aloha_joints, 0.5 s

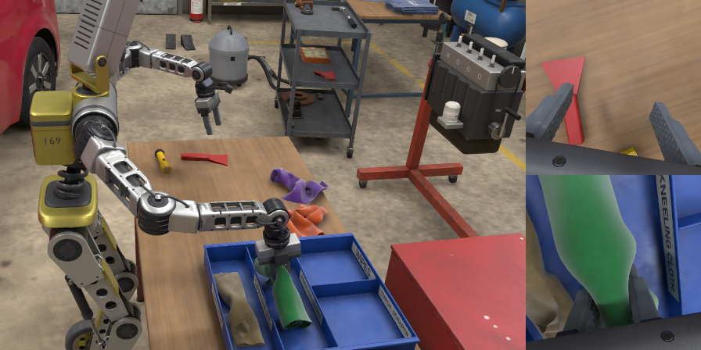R joints 64 63 -65 68 79 -78 -88, 509 -487 105, 16 0 -99, 99 0 16, 25. L joints 90 69 -91 109 87 -74 12, 455 293 182, 23 -13 -97, -49 -87 0, 80. Torso joints 434. Base. Camera 96 -1705 1130, 24 84 -49, 97 -23 7
[1.578, 1.200, -1.592, 1.910, 1.517, -1.299, 0.202, 0.72, 1.112, 1.106, -1.129, 1.190, 1.372, -1.360, -1.528, 0.23, 0.434, 0.000, 0.000, 0.000]

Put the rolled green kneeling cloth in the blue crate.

[1.578, 1.200, -1.592, 1.910, 1.517, -1.298, 0.202, 0.72, 1.120, 1.016, -1.129, 1.056, 1.345, -1.318, -1.577, 0.21, 0.434, 0.000, 0.000, 0.000]
